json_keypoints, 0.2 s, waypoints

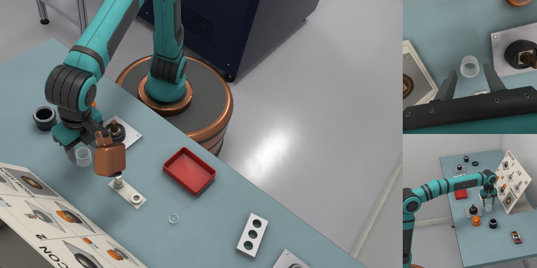R 662 376 53, 0 0 -100, -98 -18 0, 54. Camera 876 900 854, -49 -38 -78, -74 65 15
{"arm": {"points": [662.1, 376.3, 173.3, 698.2, 382.7, 53.2, 625.9, 369.1, 53.3]}}

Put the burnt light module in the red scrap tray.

{"arm": {"points": [650.6, 373.0, 217.6, 685.3, 379.9, 97.7, 615.8, 366.9, 97.6]}}
